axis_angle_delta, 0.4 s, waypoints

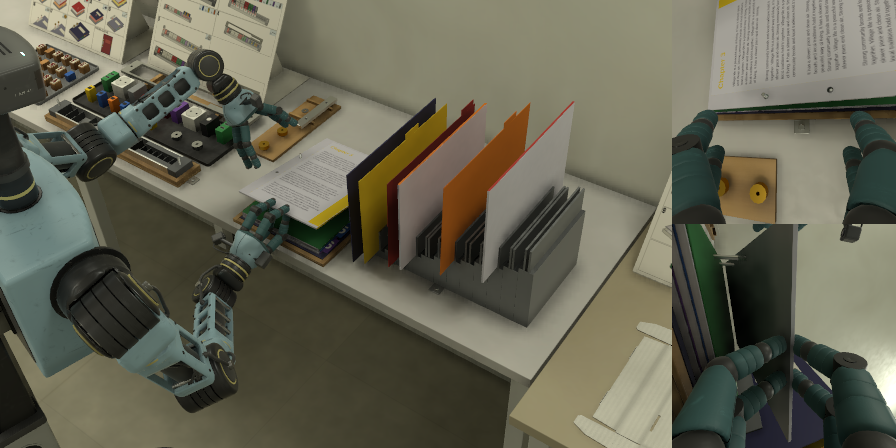R 529 82 74, 91 22 34, -33 -7 94, 0, tips 19 -4 129, 19 9 131, -19 9 132, -19 -5 129. L 635 260 95, 32 -44 -84, -94 -23 -24, 112, tips 19 66 131, 19 -66 131, -19 -66 131, -19 66 131. Base. Camera -123 -1065 1211, 42 61 -67, 79 -62 -7

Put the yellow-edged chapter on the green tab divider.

right position: -0.1 0.0 -0.5; rotation: -0.26 0.97 0.01 2.7; gripper: 0.0; thumb: 0.0 1.6 -0.8; index: 0.0 -4.0 -3.4; middle: 0.0 -4.0 -3.5; ring: 0.0 3.0 -2.0
left position: 0.0 -0.1 0.1; rotation: 0.31 0.87 -0.38 0.5
base: 0.0 0.0 0.0
